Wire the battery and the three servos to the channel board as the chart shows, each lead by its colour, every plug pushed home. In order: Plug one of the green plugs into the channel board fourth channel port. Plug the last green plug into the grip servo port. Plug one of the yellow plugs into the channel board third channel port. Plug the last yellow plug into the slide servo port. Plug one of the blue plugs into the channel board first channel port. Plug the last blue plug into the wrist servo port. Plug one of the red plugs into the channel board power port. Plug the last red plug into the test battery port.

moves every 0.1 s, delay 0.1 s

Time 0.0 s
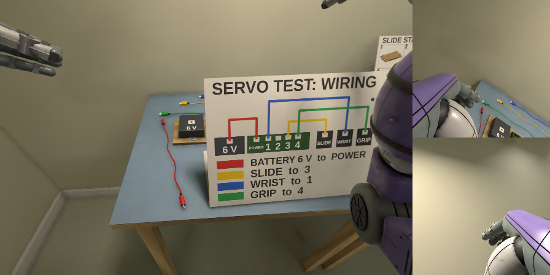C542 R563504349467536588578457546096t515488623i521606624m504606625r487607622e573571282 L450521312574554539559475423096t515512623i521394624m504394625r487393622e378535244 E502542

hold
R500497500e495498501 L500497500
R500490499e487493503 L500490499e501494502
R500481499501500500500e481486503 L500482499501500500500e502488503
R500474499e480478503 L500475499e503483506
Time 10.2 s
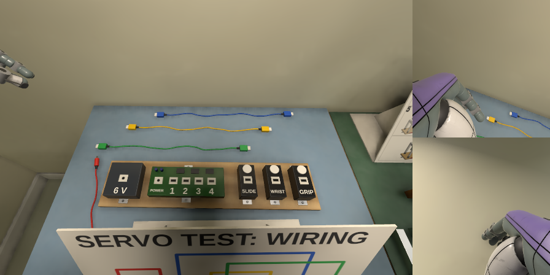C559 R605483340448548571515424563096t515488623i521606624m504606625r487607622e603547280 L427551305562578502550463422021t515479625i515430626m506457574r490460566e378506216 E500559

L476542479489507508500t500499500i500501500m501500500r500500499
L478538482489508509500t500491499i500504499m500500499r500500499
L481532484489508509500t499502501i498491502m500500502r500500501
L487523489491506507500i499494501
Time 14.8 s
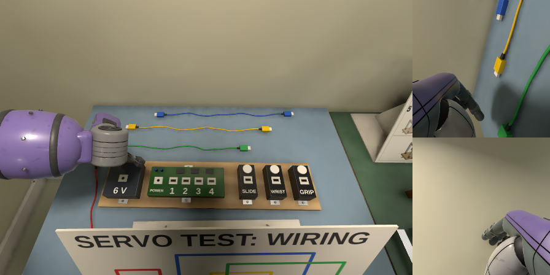C559 R605482340448548571515424563096t515488623i521606624m504606625r487607622e603547280 L423620319431572501499500400022t515479624i515427626m506457575r490460566e393548273 E500559

L501513499
L500510500
L500508500
L500505500
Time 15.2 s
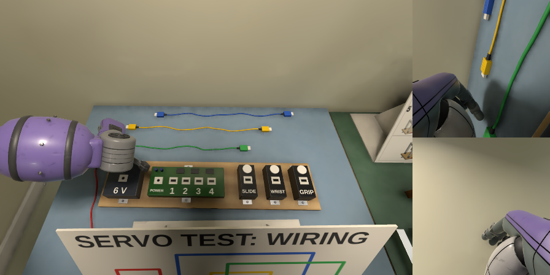C559 R605482340448548571515424563096t515488623i521606624m504606625r487607622e603547280 L424625319430572501499500400022t515479624i515427626m506457574r490460566e395550274 E500559

L500502500
L500502500
L500502500500500500500t501500500
hold
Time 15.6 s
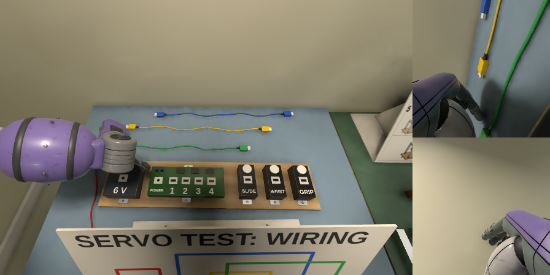C559 R605482340448548571515424563096t515488623i521606624m504606625r487607622e603547280 L424626319430571501499500400022t514479624i515428625m506457574r490460566e396551275 E500559

Lt501497500i500503500
Lt501495500i500505500
Li500506500
Lt502495500i501507500
Lt501495500i501507500
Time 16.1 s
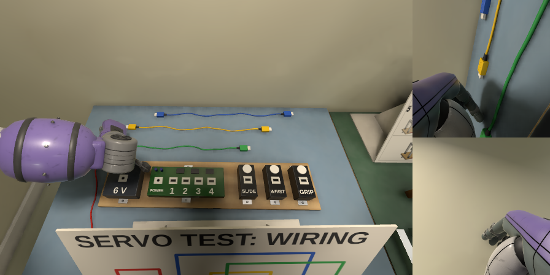C559 R605482340448548571515424563096t515488623i521606624m504606625r487607622e603547280 L424626319430571501499500400018t514476624i514430626m506457574r490460566e396551275 E500559

Li501508499
Lt501495500i501509499
Lt501496500i501509499
Lt501496500
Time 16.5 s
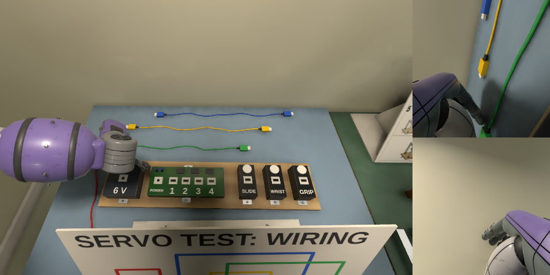C559 R605482340448548571515424563096t515488623i521606624m504606625r487607622e603547280 L424626319430571501499501400010t514471624i515435626m506457574r490460566e396551275 E500559

Lt501496500i501508499
Lt501495500i501508499
Lt501499500i501505499
Lt501494498i501508497m500500499r500500499
Lt501489496i502514495m500500497r500500497
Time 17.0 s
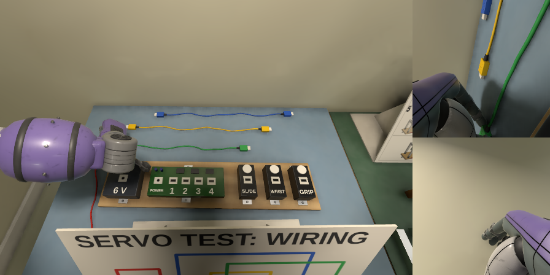C559 R605482340448548571515424563096t515488623i521606624m504606625r487607622e603547280 L424626319430571502499501400006t514469625i515438627m506457574r490460566e396551275 E500559

L499502498t502485495i503517494
L499499498m500500497r500500497
L499496498m500500497r500500497
L500492500t501489497i502514496m500500497
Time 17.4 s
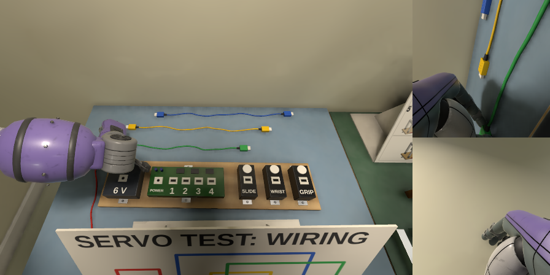C559 R605482340448548571515424563096t515488623i521606624m504606625r487607622e603547280 L424626319430571501499500400004t515467624i515439626m507456571r490460563e395551274 E500559

L500489500t500493498i501509497m500500497r500500497
L500487500t501494499i501508498m500500497
L500486500m500500497r500499498
L500486501t501493498i501507498m500500497
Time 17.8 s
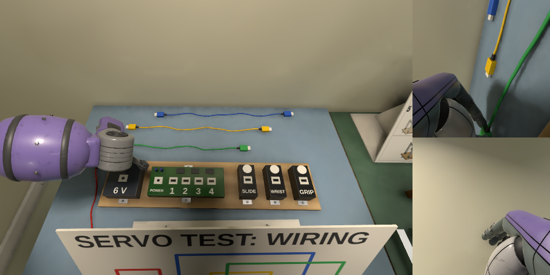C559 R605482340448548571515424563096t515488623i521606624m504606625r487607622e603547280 L424622319430572501499500400005t515468624i515440626m507456568r490460559e394549274 E500559

L500489500r500499499
L500494500
hold
hold
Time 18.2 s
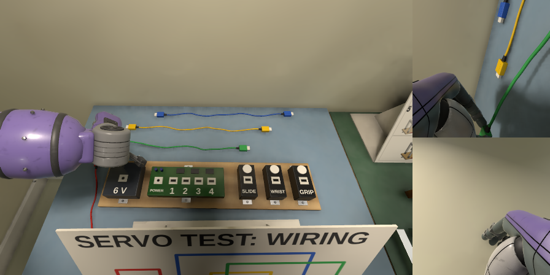C559 R605482340448548571515424563096t515488623i521606624m504606625r487607622e603547280 L424617319430572501499500400006t515469624i515440626m507456565r490458558e393547273 E500559

hold
L502495499497503497500
L505491498494506494500
L507489497492508492500t500492498i501508498r500499500
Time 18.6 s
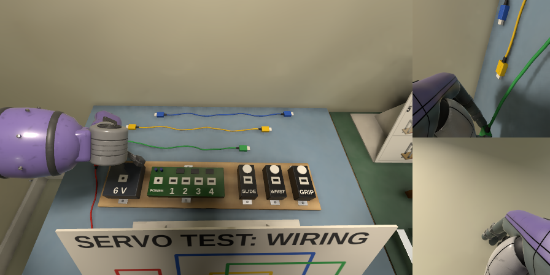C559 R605482340448548571515424563096t515488623i521606624m504606625r487607622e603547280 L424616319432573501496498400006t515469624i515440626m507456565r490458558e392547272 E500559

L510490496490510491500t500493498i501507498e488482490
L514490496489511489500
L517490495488511488500t501492498i501508497
L520491493488511488500t502490498i502509497m500499500r500500499
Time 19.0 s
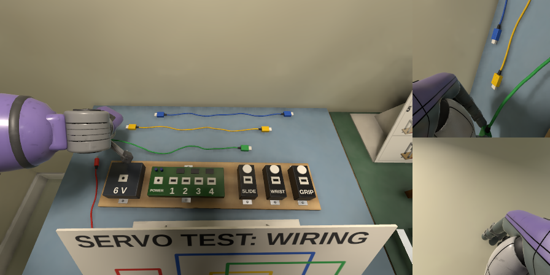C559 R605482340448548571515424563096t515488623i521606624m504606625r487607622e603547280 L430612317443582499480485403006t514469624i515440626m507456565r490458558e388540268 E500559

L523491492489511489500t502489497i502510497m500499499
L526491491489511489500t501490497i501509497m500499498
L526491492488511489500t501489497i501511497r500499499
L528492491488511488500t501488497i502512496
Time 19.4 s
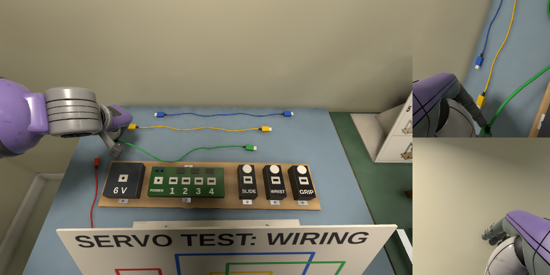C559 R605482340448548571515424563096t515488623i521606624m504606625r487607622e603547280 L440609313456589493462474411006t515468624i516440626m507455563r490458557e386536266 E500559

L530493491488511488500t501487496i502514495e503493507
L531494490488511488500t502485496i503515495e505494509
L532493490488511489500t502485495e506496511
L534494490489511489500t502487496i502512496e508498513
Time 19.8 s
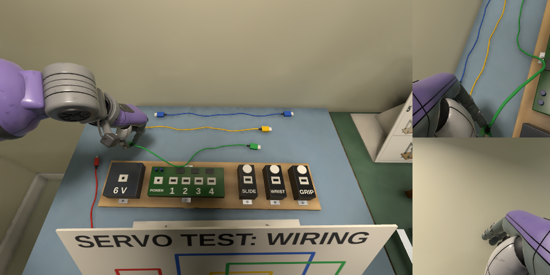C559 R605482340448548571515424563096t515488623i521606624m504606625r487607622e603547280 L451606309468593484445468423005t515468624i516440626m507455563r490457556e387533269 E500559

L533496490489511489500t502486496i501514495
L534496489488511488500t501491498i500510497
L533497489488511488500t501492498i501508497
L533497490488511488500t502490497i502510497
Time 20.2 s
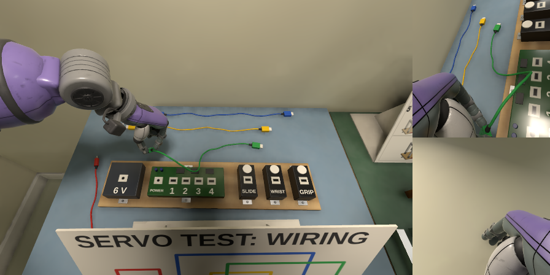C559 R605482340448548571515424563096t515488623i521606624m504606625r487607622e603547280 L468604304481594471426467441006t515468624i515440626m507455563r490457556e391533275 E500559

L533498490488511489500t501491498i501508498
L532500490489511489500t501492498m500500501r500501500
L532501491489511488500t501493498i501507498r500501501
L529502491488511489500i501508497
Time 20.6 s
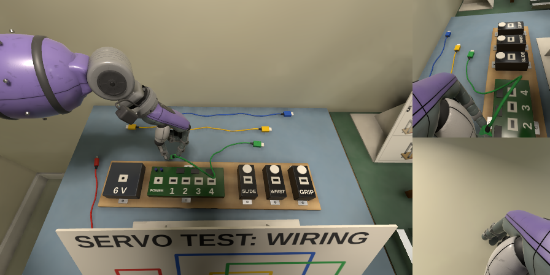C559 R605482340448548571515424563096t515488623i521606624m504606625r487607622e603547280 L482603299490590458413471459006t515468624i515439626m507455563r490457556e397537282 E500559

L528502492488511489500m500501501e520514514
L526504492488511488500i501507498
L524505493489511488500m500500501r500500501
L521506494489511489500t501492498i501508498
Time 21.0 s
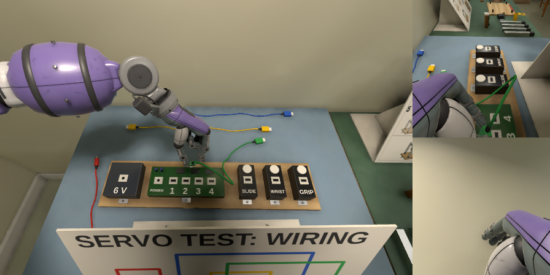C559 R605483340448548571515424563096t515488623i521606624m504606625r487607622e603547280 L494604295496583444404481479006t515468624i515439626m507456564r490458557e406544287 E500559

L519507495489510489500
L515508496489509490500
L512509497491509491500t501491498i502510497r500500499
L509511498494507493500t501490497i502511496m500500499
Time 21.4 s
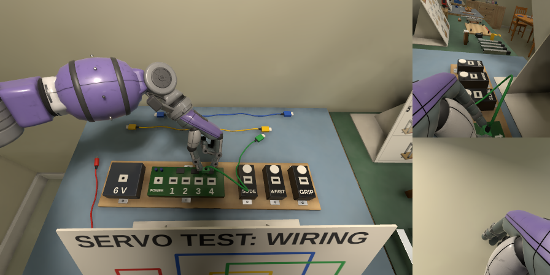C559 R605483340448548571515424563096t515488623i521606624m504606625r487607622e603547280 L501607293499573432400494495006t515468624i515440626m507455565r490458558e415554290 E500559

L507513497495504496500t501488497i502513496r500499498
L504508498498502498500t502487496i502513496m500500498
L501503500t501488496i501512496
Lt501492498i501507498
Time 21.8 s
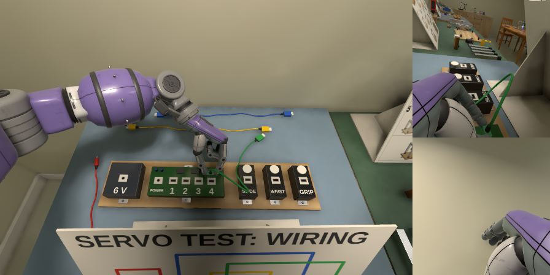C559 R605483340448548571515424563096t515488623i521606624m504606625r487607622e603547280 L504610292499570428400500502005t515468624i516440626m507455563r490457556e421559290 E500559

Lt501493498m500500501r500501501
L500500499
L501500495501498499500t501493498m499500502
L502500492501496497500r500500501
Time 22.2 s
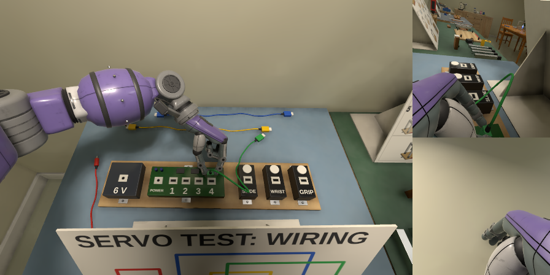C559 R605482340448548571515424563096t515488623i521606624m504606625r487607622e603547280 L504610292499570428400500501006t515468624i516440626m507455564r490457557e421559290 E500559

L501500494501497497500
hold
hold
L500502501498499499500
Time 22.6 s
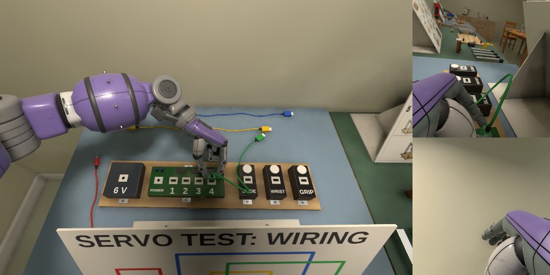C559 R605482340448548571515424563096t515488623i521606624m504606625r487607622e603547280 L505610290504571429400504498006t515468624i516440626m506455565r490457558e418560288 E500559

L500503502497498499500
L500504501
L500503500
L500504500
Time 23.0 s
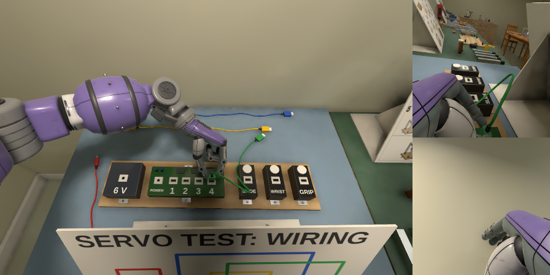C559 R605483340448548571515424563096t515488623i521606624m504606625r487607622e603547280 L505612290506569428400504496006t515468624i516440626m506455565r490457558e418561288 E500559

L500504501e501499502
L500504500e501499502
L500504500501500500500
L500502499507500500500
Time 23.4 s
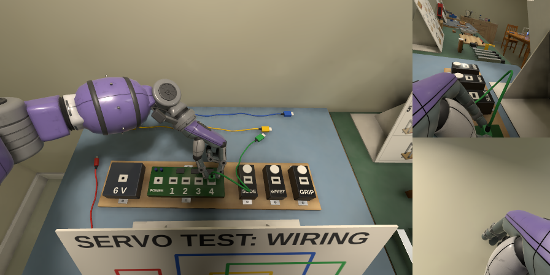C559 R605482340448548571515424563096t515488623i521606624m504606625r487607622e603547280 L505613290506569428400504496006t516468624i516440626m506455565r490457558e419561288 E500559

L500500498514500500500t500492498
L500499497518499501500t499493498
L500499497518499501500
L499499497518499501500t499492498
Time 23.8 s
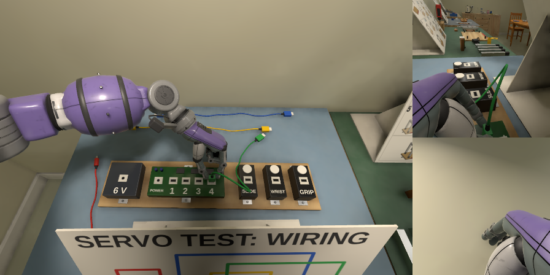C559 R605482340448548571515424563096t515488623i521606624m504606625r487607622e603547280 L505613290506582443400504496006t516468624i516440626m506455565r490457558e415559287 E500559

L500498497517499500500t500493498e488486498
L500499498511500500500t500492498
L500500500504500500500t500493498
hold
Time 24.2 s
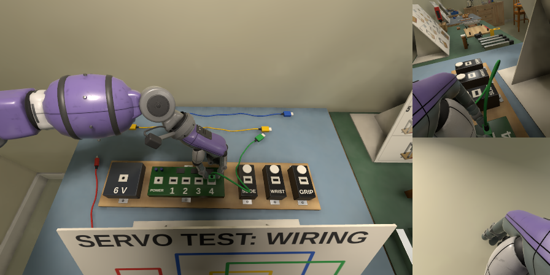C559 R605483340448548571515424563096t515488623i521606624m504606625r487607622e603547280 L505613290505591460400504496006t515468624i516440626m506455565r490457558e410554287 E500559

Lt500492498
Lt500491497i501509497m500500499
Lt500491498m501500500
Lt500485496i502514495
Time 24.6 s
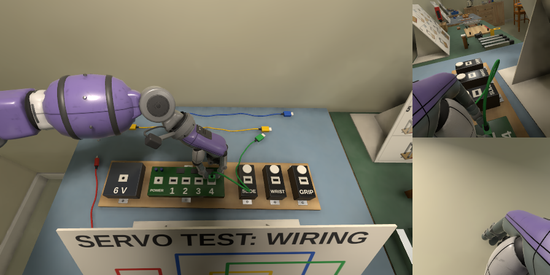C559 R605483340448548571515424563096t515488623i521606624m504606625r487607622e603547280 L505613290506591460400505496006t515468624i516440626m506455564r490457558e410554287 E500559

Lt501481494i503518493r500500499
L500503499500500499500i503518493m500500499
L499506498500501498500i503519493
L499507499500507498500t501479492i503520492
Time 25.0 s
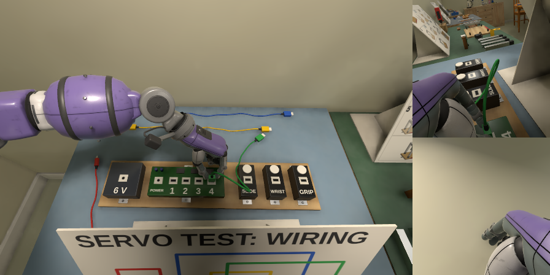C559 R605483340448548571515424563096t515488623i521606624m504606625r487607622e603547280 L505614290506591460400505496005t515468624i516441625m507455564r490457557e410554287 E500559

L499507499500511499500t502475490i505524490r500499499
L500507498500503500500t502472488i505527487
L500506498500491500500t502469486i506531485
L499506498500485500500t503466484i507534482m499499499
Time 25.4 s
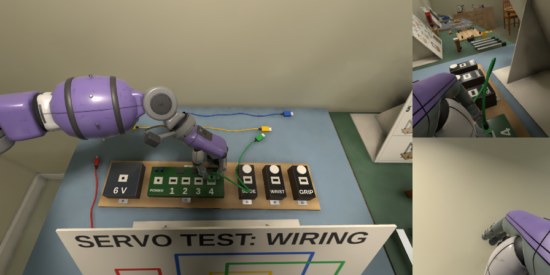C559 R605483340448548571515424563096t515488623i521606624m504606625r487607622e603547280 L504615290506591459400507502004t516467624i516440625m507455564r490456556e412556287 E500559

L500506498500485500500t503463481i507538478
L500507498500496500500e498500499
L500507498500509500500
L500507499500516500500
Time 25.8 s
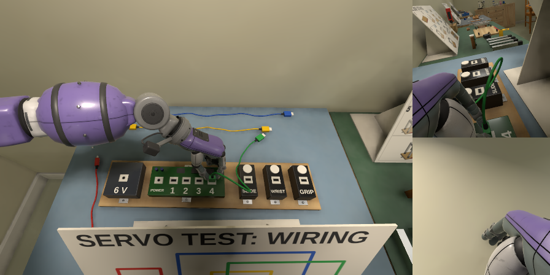C559 R605482340448548571515424563096t515488623i521606624m504606625r487607622e603547280 L505615290511591461401507490004t515466623i516440625m506454563r490456556e408555285 E500559

L500505499500515500500
L500504499500503500500
L500505499499492500500
L500505498499492500500
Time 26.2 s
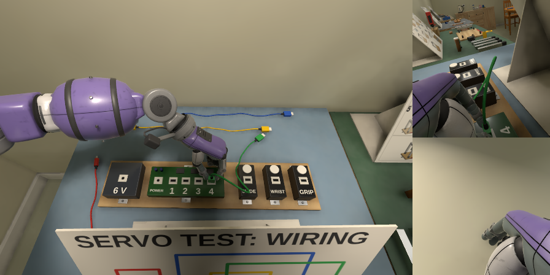C559 R605482340448548571515424563096t515488623i521606624m504606625r487607622e603547280 L504616290506591460400507501004t515466624i516440625m506454563r490456556e411556287 E500559

L500505499500497501500
L500503500
L500501500
L500500500
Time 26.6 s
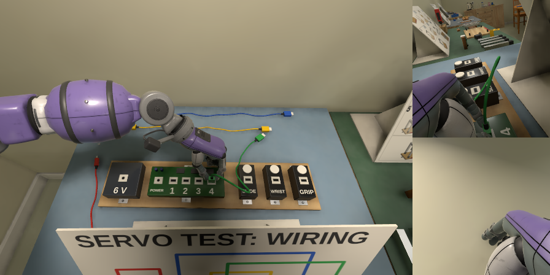C559 R605482340448548571515424563096t515488623i521606624m504606625r487607622e603547280 L504615290507591460400507497004t515466623i516440625m506454563r490456556e410556286 E500559

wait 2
Lt502480493i503521492
Lt501500500i500501500
Lt500501500i500499500
Lt500501500i500499500
Lt500501499i500499499
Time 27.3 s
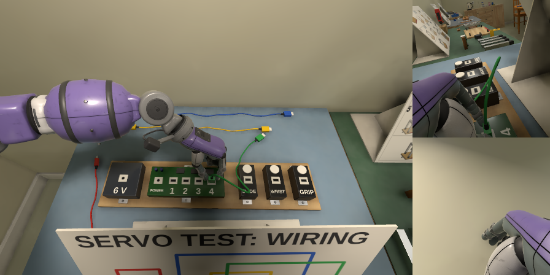C559 R605482340448548571515424563096t515488623i521606624m504606625r487607622e603547280 L504615290507591460400507496006t515468624i517439626m506454563r490456556e410556286 E500559

Lt500502499i500498499
Lt500505500i499495499m500502503r500502504
Lm500501503r500503506
L500498501t500503501m500501508r500503507
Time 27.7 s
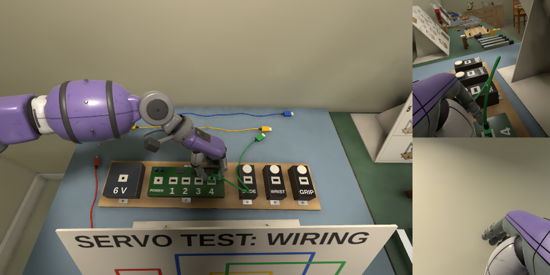C559 R605482340448548571515424563096t515488623i521606624m504606625r487607622e603547280 L504616289507591460400507496010t515471623i516436625m506455563r490457557e410556286 E500559

L500495504m500502505r500501505
L500491508i499501500m500502505r500500504
L500488510m500501503
L500484511500500501500
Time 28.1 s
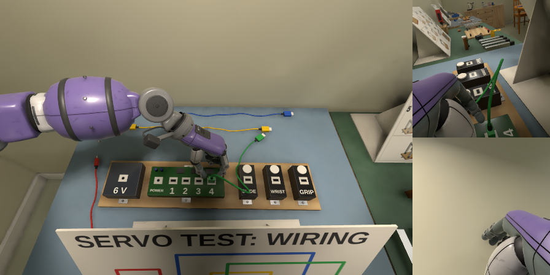C559 R605482340448548571515424563096t515488623i521606624m504606625r487607622e603547280 L504614291508591460400507496014t515474624i516432625m506458570r490460564e410555286 E500559

L500481511m500499502r500500501e501487506
L500483508
hold
Lm500499501
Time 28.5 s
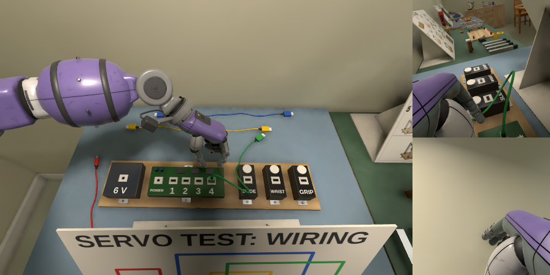C559 R605482340448548571515424563096t515488623i521606624m504606625r487607622e603547280 L504607295507591460400506496014t515474624i515433625m506458573r490460566e410551288 E500559

L500500500m500499501
Lm500499501
Rm500499500
Ri498500500m500485500r500492501
Ri496500500m500453485r500462496
Ri495500500m501445465r502437471
